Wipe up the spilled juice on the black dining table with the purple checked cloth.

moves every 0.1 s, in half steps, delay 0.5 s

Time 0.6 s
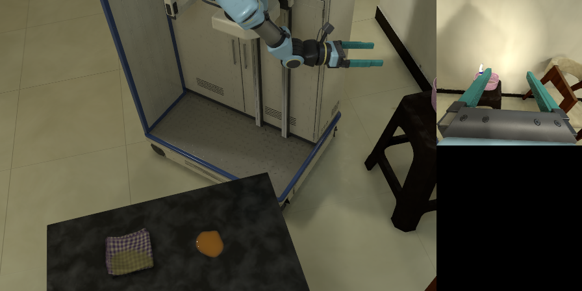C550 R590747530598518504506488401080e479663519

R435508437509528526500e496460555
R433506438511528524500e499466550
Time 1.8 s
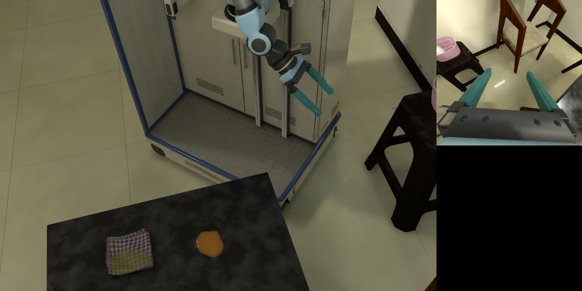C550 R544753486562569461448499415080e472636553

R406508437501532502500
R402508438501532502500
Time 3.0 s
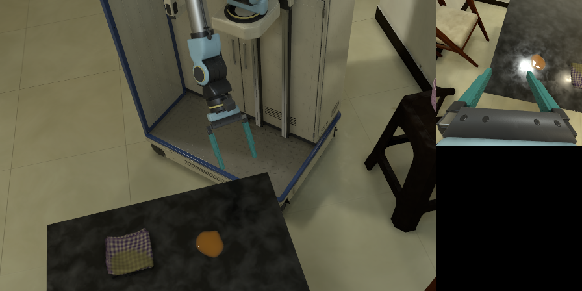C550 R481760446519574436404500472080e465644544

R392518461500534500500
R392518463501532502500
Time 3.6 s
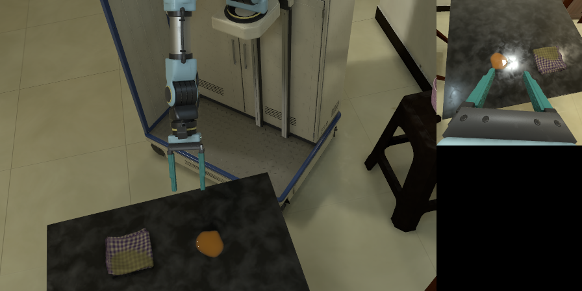C550 R447766431495574433400501508064e463653534

R435514483499520502500
R451510489498514501500
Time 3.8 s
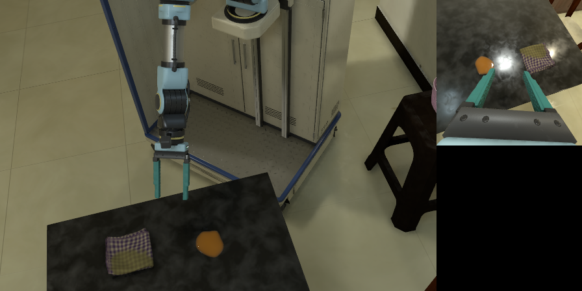C550 R438768428489574434401500517064e462656532

R469504494500510500500
hold
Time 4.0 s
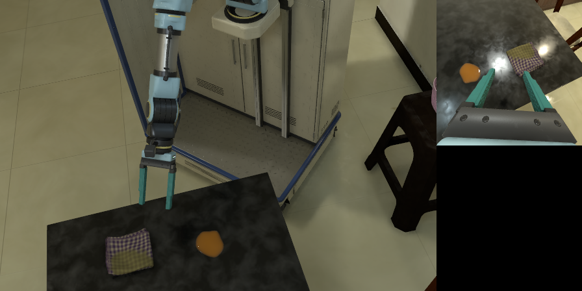C550 R424771424479574437405501532064e460663527

R500498500
hold
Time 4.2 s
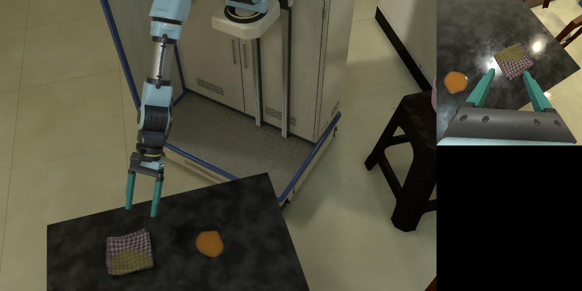C550 R418773422475574438407500538064e459665525

hold
hold
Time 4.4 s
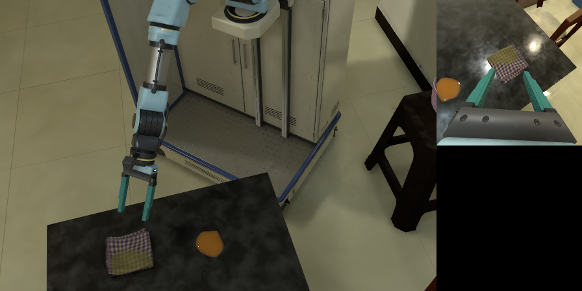C550 R413774421472574439409500543064e458669523

hold
R501494502
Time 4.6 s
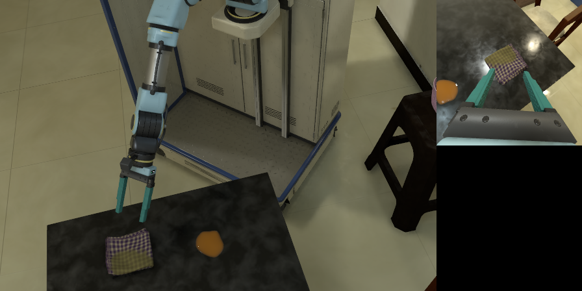C550 R413774421472574440410500543064e458669523

hold
hold
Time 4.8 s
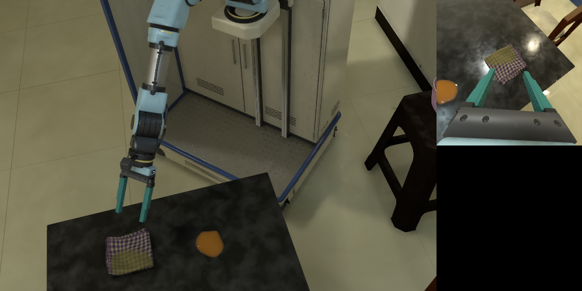C550 R413774421471574440410500543064e458669523

hold
R499502496
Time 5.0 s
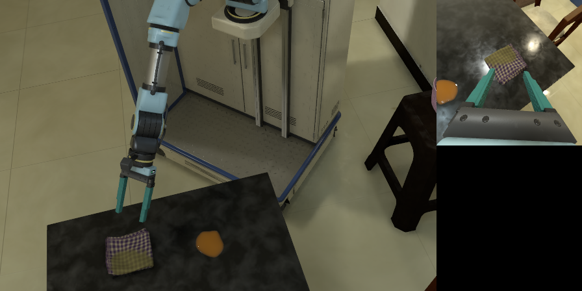C550 R413774421471574440410500543064e458669522

R495512483
R489524466
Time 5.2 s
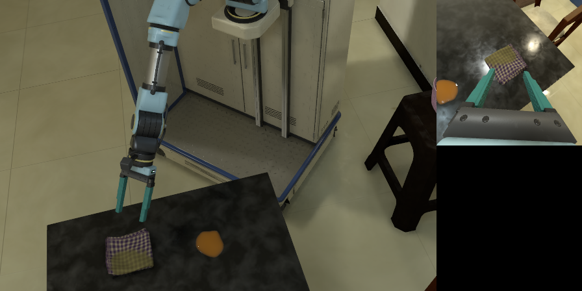C550 R413774421471574440410500543064e458669523

R484538450498498501500
R482546443
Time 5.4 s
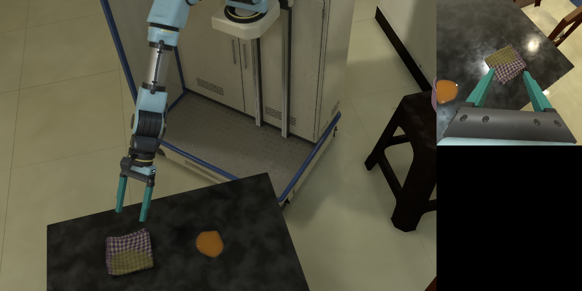C550 R413774421472574440410500543064e458669523

R483550455
R490546472
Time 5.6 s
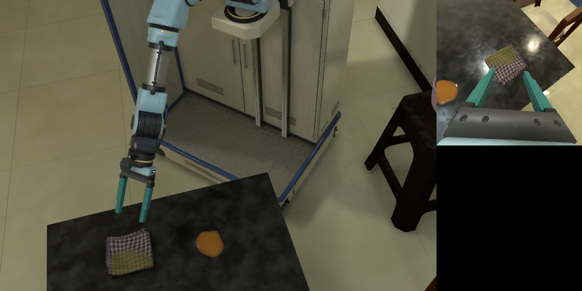C550 R412775419472574439410500543064e457670522

R496540485
R498532492
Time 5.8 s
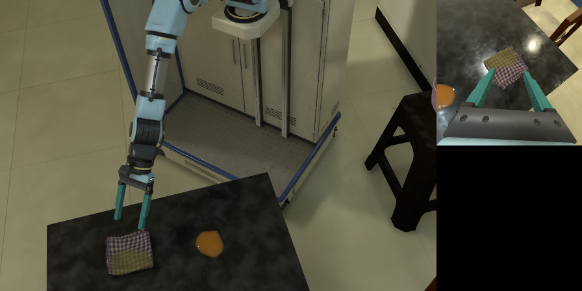C550 R411779414472574439409500542064e454677519

R499520496
R500508500
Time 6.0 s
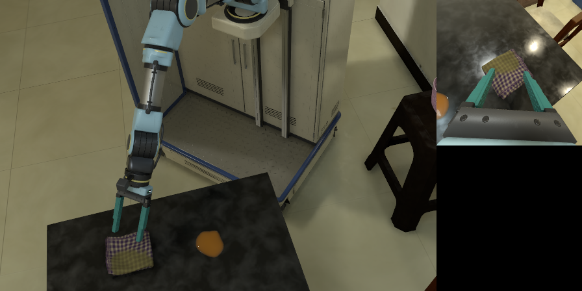C550 R409785408472574439409500542064e451685517

R501506502
R501506502
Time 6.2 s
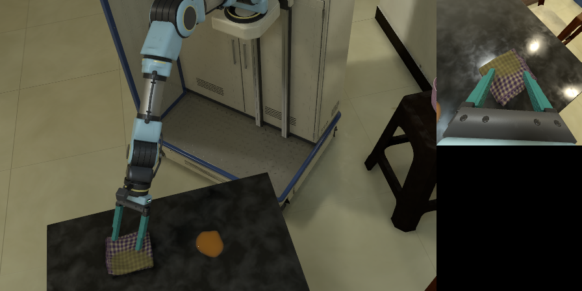C550 R408789406472574439409500542064e451690515

R500506500
R501506502
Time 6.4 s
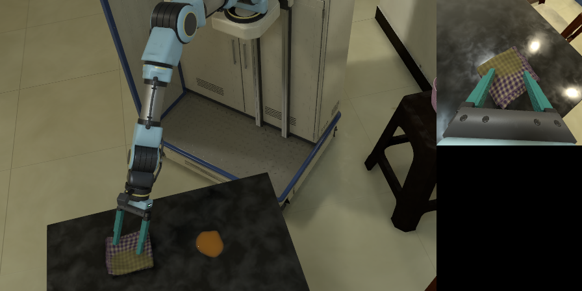C550 R408792406472574439409500542064e451693514

R501506502
R500506500
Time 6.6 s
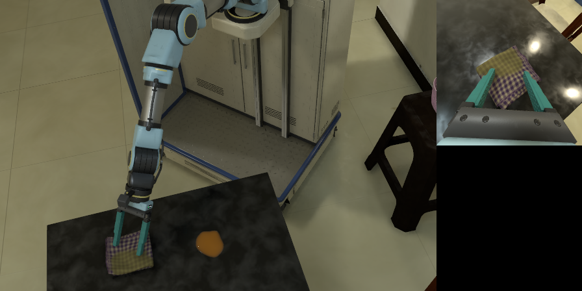C550 R408792406472574439409500542064e451693514

R500506500
R501506502
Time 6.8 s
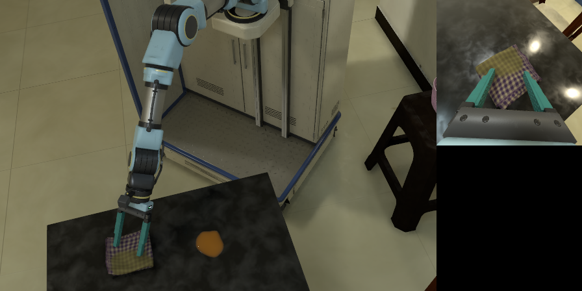C550 R408793406472574439409500542064e451694514

hold
hold
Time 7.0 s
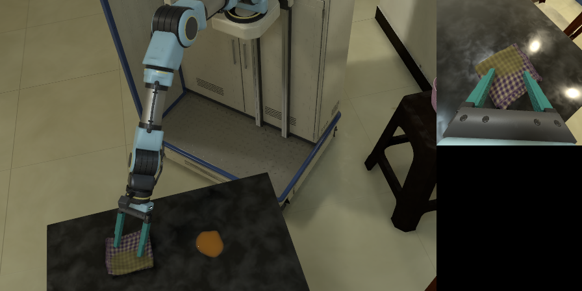C550 R408794406472574439409500542064e451694513

R500500500500500500490
R501502502
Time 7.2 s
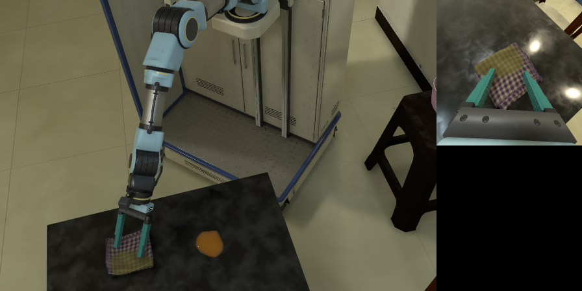C550 R408795406472574438409500542064e451695513

R501506502
R501506502502500499497
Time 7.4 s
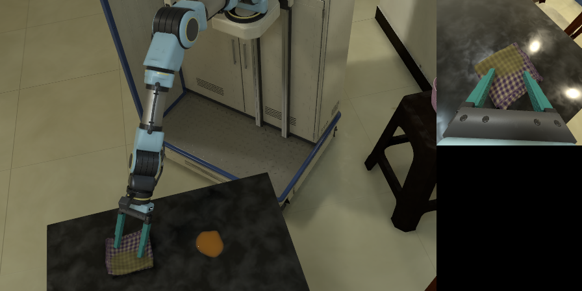C550 R408795406472573438409500542064e451695513

hold
hold
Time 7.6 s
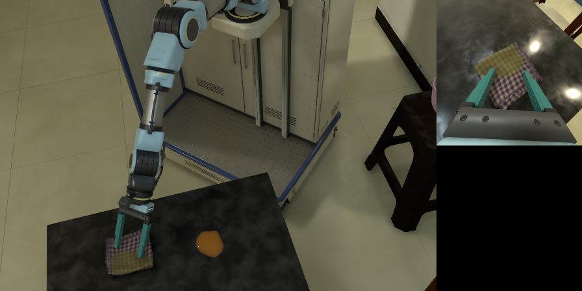C550 R408795406472573438409500542063e452695513

R501506504500500500491
hold
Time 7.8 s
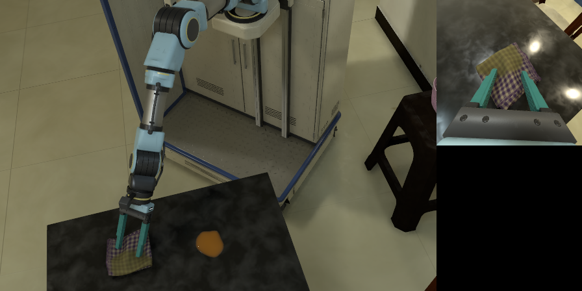C550 R408795406472573438409500542054e452695513

hold
hold
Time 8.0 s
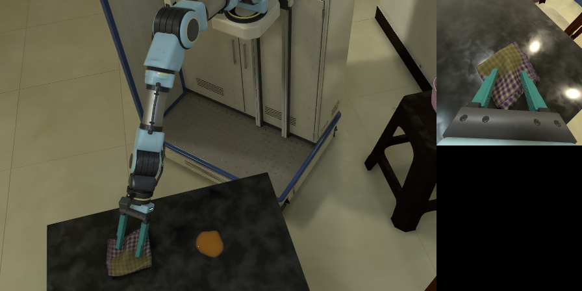C550 R408795406472573438409500542052e452695513

R501506502502500499490
hold
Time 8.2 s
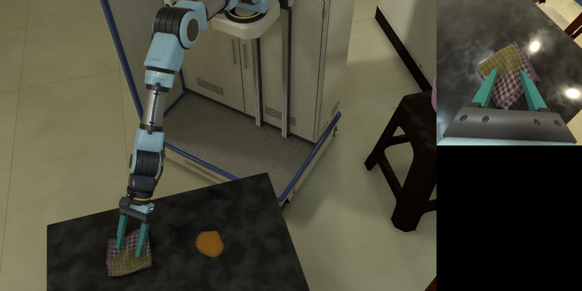C550 R408795406472573438409500542043e452695513

R499506504502500499497
hold
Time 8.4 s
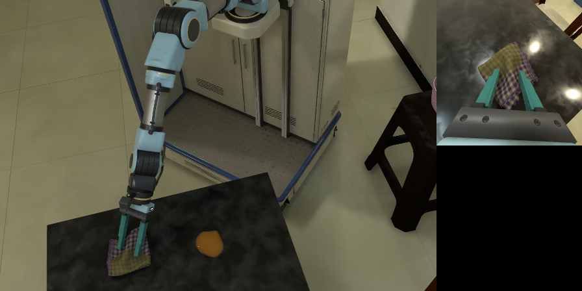C550 R408795406472573438409500542043e452695513

hold
R501506502502500499490
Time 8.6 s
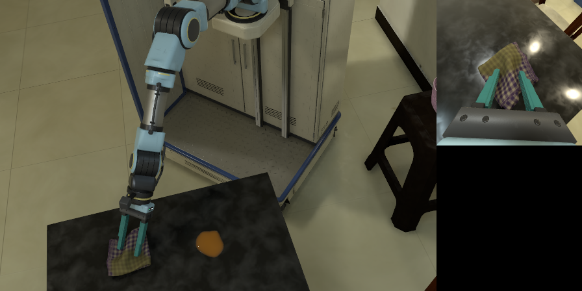C550 R408795406472573438409500542034e452695513

hold
R499508504502500499497
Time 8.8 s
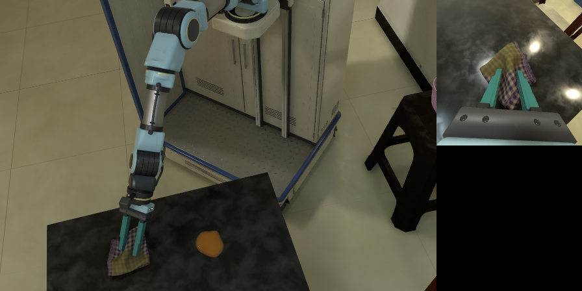C550 R408795406472573438409500542032e452695513

hold
R499508504502500499490
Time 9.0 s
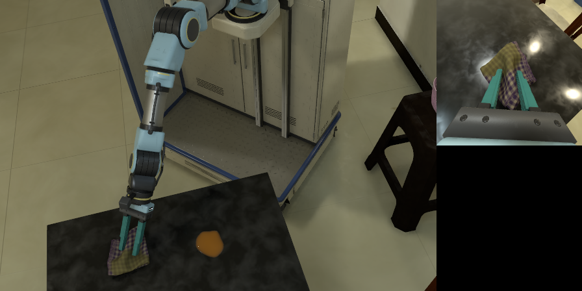C550 R408795406472573438409500542032e452695513

hold
hold
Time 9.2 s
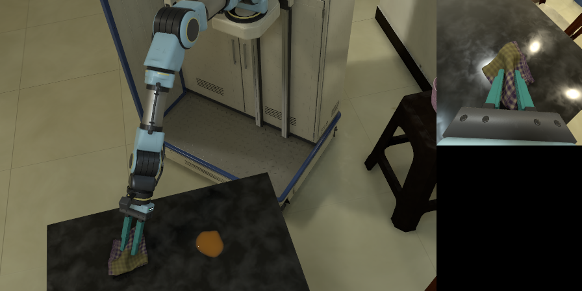C550 R408795406472573438409500542022e452695513

hold
R501508504502500499494
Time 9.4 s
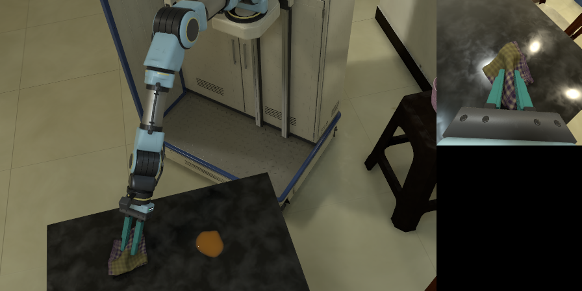C550 R408795406472573438409500542021e452695513

R501508504502500499494
hold
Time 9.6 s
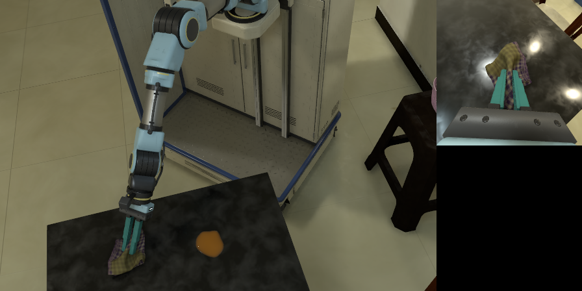C550 R408795406472573438409500542013e451695513

hold
hold
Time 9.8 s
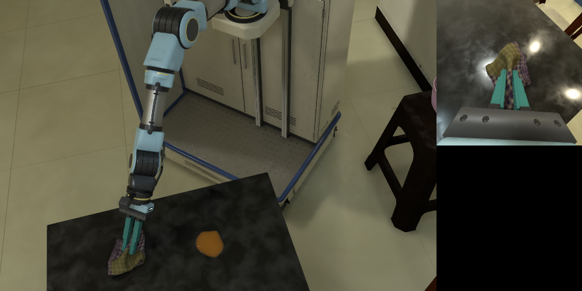C550 R408795406472573438409500542013e451695513

hold
hold
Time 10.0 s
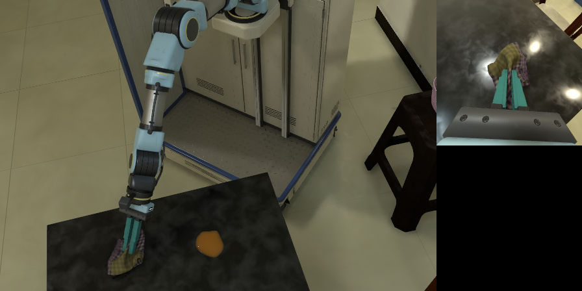C550 R408795406472573438409500542008e451695513

hold
hold
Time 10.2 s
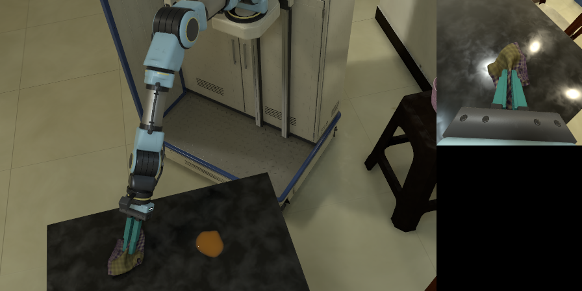C550 R408795406472573438409500542008e451695513

hold
hold
